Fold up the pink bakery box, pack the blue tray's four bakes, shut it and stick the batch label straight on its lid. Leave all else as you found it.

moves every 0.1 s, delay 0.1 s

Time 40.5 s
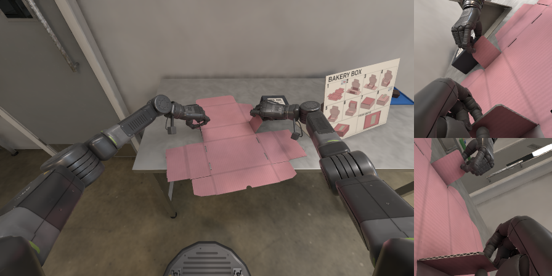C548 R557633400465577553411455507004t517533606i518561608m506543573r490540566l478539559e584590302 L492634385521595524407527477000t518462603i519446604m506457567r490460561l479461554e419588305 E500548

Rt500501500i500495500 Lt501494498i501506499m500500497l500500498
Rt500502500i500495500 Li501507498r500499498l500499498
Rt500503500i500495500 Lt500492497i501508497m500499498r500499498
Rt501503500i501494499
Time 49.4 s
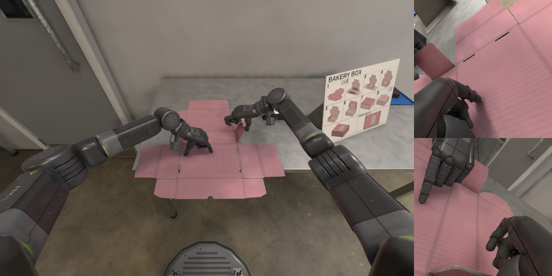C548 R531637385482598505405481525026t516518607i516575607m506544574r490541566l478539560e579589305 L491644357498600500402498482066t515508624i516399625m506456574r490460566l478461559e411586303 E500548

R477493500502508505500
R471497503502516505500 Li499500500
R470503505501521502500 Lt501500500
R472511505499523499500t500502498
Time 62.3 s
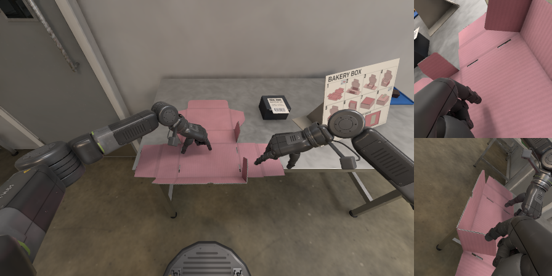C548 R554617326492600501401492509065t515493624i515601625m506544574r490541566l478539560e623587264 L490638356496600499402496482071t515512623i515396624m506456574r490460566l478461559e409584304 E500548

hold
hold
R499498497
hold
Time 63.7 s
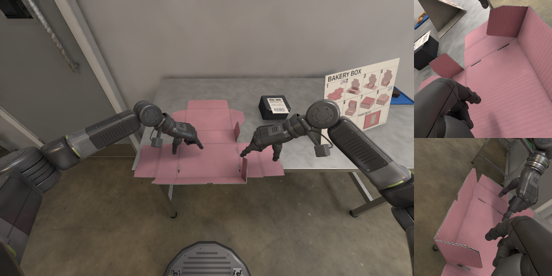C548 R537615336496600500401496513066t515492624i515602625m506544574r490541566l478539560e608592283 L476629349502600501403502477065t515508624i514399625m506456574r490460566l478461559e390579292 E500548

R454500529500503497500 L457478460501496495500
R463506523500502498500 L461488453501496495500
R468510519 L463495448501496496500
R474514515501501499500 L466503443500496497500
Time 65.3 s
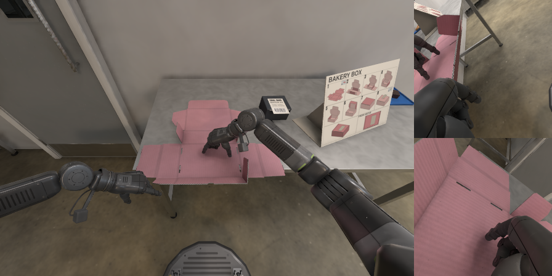C548 R510641354501600500401501517066t515492624i515602625m506544574r490541566l478539560e583602295 L444644308509600502403509478065t515507624i515399625m506456574r490460566l478461559e366569254 E500548

hold
hold
R502499501 L502499500
hold
R502499500
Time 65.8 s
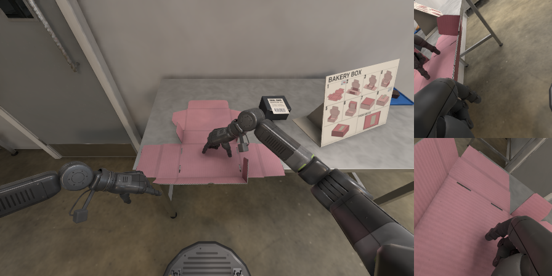C548 R510641354501600500401501517066t515492624i515602625m506544574r490541566l478539560e584601295 L444644308509600502403509478065t515507624i515399625m506456574r490460566l478461559e366570254 E500548

hold
hold
R501506499 L499498509e501499506
R500512499 L498497518
R499516499 L497495524
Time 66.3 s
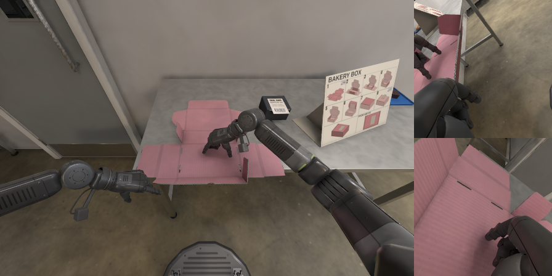C548 R510644354501600500401501517066t515492624i515602625m506544574r490541566l478539560e583602294 L444644312509600502403509478065t515507624i515399625m506456574r490460566l478461559e366570256 E500548

R500514499 L497494525
R501513498 L498490529500501500500
L500487533
L504486537500503500500
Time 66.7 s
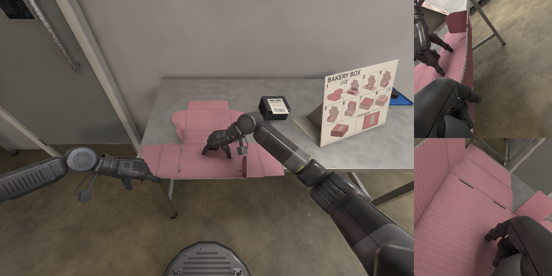C548 R509645355499600501401499517068t514490623i515601625m506544574r490541566l478539560e583603295 L443640323509600502403509479065t515507624i516399625m506456574r490460566l478461559e369573263 E500548

Rt501502501 L509487538500505500500i499500500
Rt501503501 L516489535500507500500
L522489531500507501500
Rt501504501 L529489521500507501500i499498499
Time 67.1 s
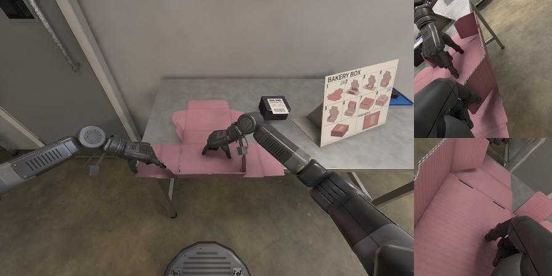C548 R509645355499600501401499517068t515490624i515601625m506544574r490541566l478539560e583603295 L448636336509600501401509487064t515507624i515400626m506456574r490460566l478461559e375578274 E500548

L534489512500507500500e518504527
Ri500502499 L537492499500507500500i499497499e514502521
Rt501505501i500501499 L536496491500507500500
Ri500500499 L533502482500506500500i500497499
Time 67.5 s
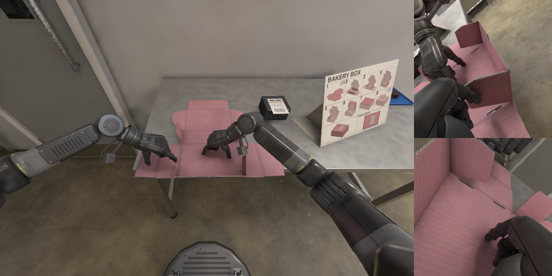C548 R509644355499600501401499517068t515490623i515601624m506544574r490541566l478539560e583603295 L461633337509600500400509497064t515507624i514400625m506456574r490460566l478461559e381579283 E500548

Rt501506502i500498501 L529506479500505500500
Ri500496502 L522510479500503500500
Ri500494502 L515511482500502500500
Rt501507501i501493502 L510511484
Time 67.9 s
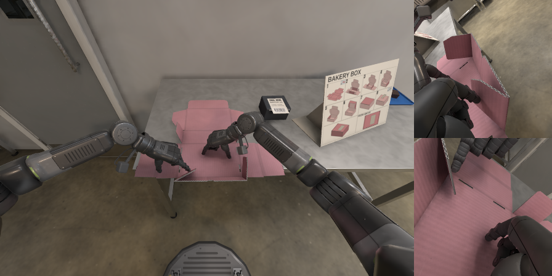C548 R509644355499600501401499517067t515490624i515601625m506544574r490541566l478539560e582603295 L470636329508600500400508501065t515507624i514398625m506456574r490460566l478461559e383582284 E500548

Ri501492501 L505509488
Ri501492502 L496497504i501499500
R502513498i501491502 L486486519500499500500
Rt501509502i501490502 L475478524500496500500
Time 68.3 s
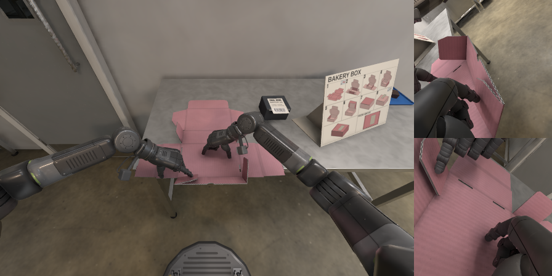C548 R509644355499600501401499517068t515489623i515601625m506544574r490541566l478539560e583603295 L469635329509600500400509501066t515507624i515397624m506456574r490460566l478461559e383582283 E500548

Rt500508502i500489503 L468479516499494500500i501502500
Rt500507501i500488502 L464484503500493500500i500502501
Ri500487502 L465490491500493500500
L472502477501492500500
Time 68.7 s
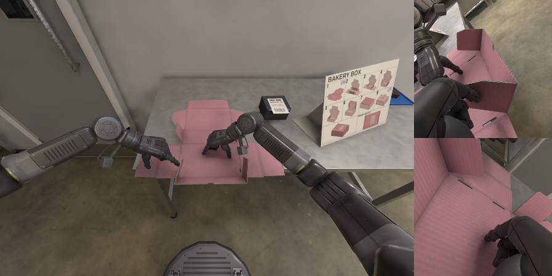C548 R509644355499600501401499517068t515489623i515600625m506544574r490541566l478539560e583603294 L456629331509600501401509493065t515507624i515398625m506456574r490460566l478461559e376576276 E500548

L481513469504492501500e477485463
L491521464512494502500
L499522466520495503500
L510518472523497503500
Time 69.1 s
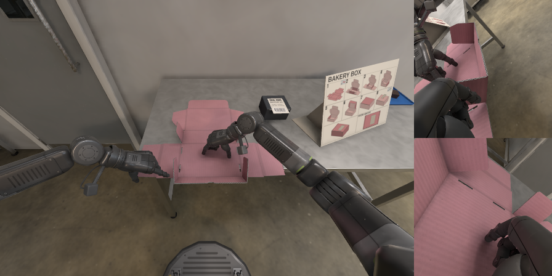C548 R509644355499600501401499517067t515490623i515600625m506544574r490541566l478539560e583603295 L451635319506599516402508485065t515507624i515399625m506456574r490460566l478461559e368571261 E500548

L520512481520498503500
L526503495513500502500e506520499
Ri502488503 L526494509
L519487520
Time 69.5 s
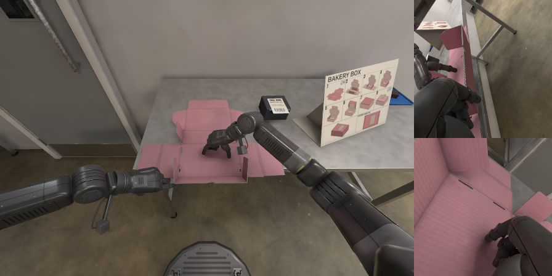C548 R509644355499600501401499517066t514490623i514600625m506544574r490541566l478539560e583603295 L458638315503594535402509485065t515507624i515399625m506456574r490460566l478461559e368574258 E500548

L510484525
L503488519
L501494509
hold
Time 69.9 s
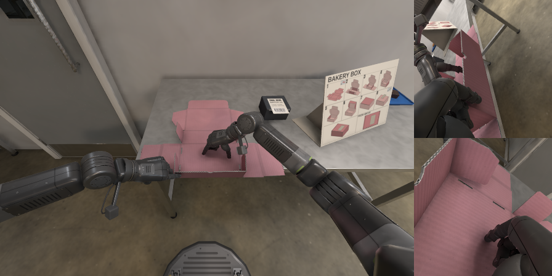C548 R509644355499600501401499517066t515490623i515600626m506544574r490541566l478539560e583603295 L461633322503594534401508485064t515507624i516400626m506456574r490460566l478461559e371578264 E500548

Ri501488502 L501499502
Li499499499
L499499498
L496498490
L490498485498499498500t500494500i500501499
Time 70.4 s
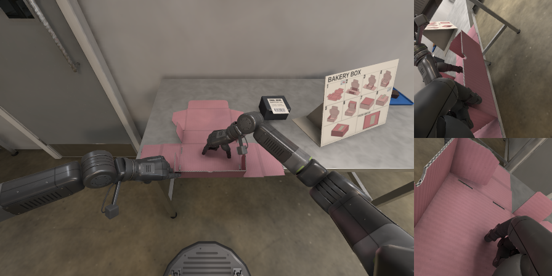C548 R509644355499600501401499517066t515490623i515600625m506544574r490541566l478539560e583603295 L461633321503594535401509485063t515507624i515402626m506456574r490460566l478461559e370577263 E500548

L484499487495498495500t500489500i500506499
L477502493492497492500t500488496i500506499
L472505501490496489500t500488490
L469507506488495487500t501487483i500506490
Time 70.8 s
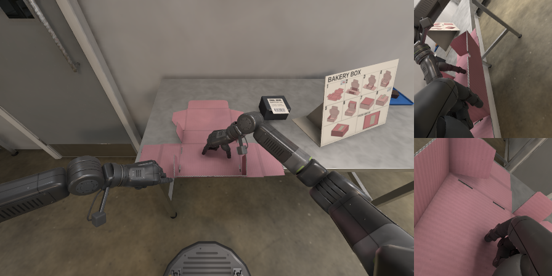C548 R509644355499600501401499517066t515490623i515600625m506544574r490541566l478539560e583603295 L456632317508595530402513483049t515497624i515409626m506456574r490460566l478461559e367571257 E500548

L468508509487495486500i500511484e496494486
L471507511489495487500t500496492i501511484
L474507514492496488500t499497497i500504492
L478507518495496489500t500497499i501503496
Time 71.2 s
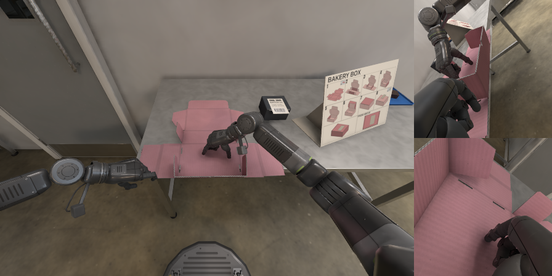C548 R509644355499600501401499517066t515491623i515600625m506544574r490541566l478539560e583603295 L444636318523596516407527473031t516484608i515421611m506456574r490460566l478461559e365568252 E500548

L482508522498497490500t500496499i500503499r500500499
L486508525500497491500t500499500i500499499r500499500
L488508526502497492500i500501500r500500501
L488508527502497493500r500500501
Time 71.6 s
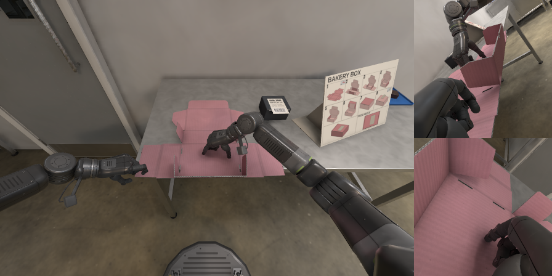C548 R509644355499600501401499517066t515490623i515600625m506544574r490541566l478539560e583603295 L436638326536592514413538468026t516481606i516424608m506456574r490460566l478461559e366572252 E500548

L488509527503497493500
L490507524503498494500
L494505514
L498501506500499499500
